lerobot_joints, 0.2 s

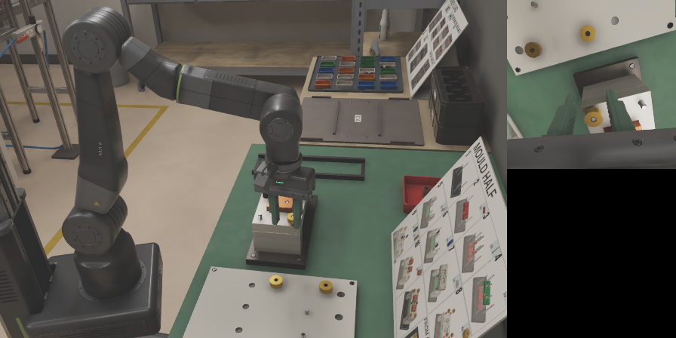R joints 13 21 84 0 75 107, 478 -163 115, 1 0 -100, -86 50 0, 35. Torso joints 354. Camera 349 -964 742, 7 85 -53, 99 -13 -7
{"j1.pos": 13.1, "j2.pos": 21.0, "j3.pos": 83.9, "j4.pos": 0.2, "j5.pos": 74.8, "j6.pos": 107.2, "grip.pos": 32, "t1.pos": 354.0}

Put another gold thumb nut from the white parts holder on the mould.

{"j1.pos": 17.4, "j2.pos": 21.3, "j3.pos": 85.7, "j4.pos": 0.3, "j5.pos": 72.9, "j6.pos": 75.4, "grip.pos": 32, "t1.pos": 354.0}
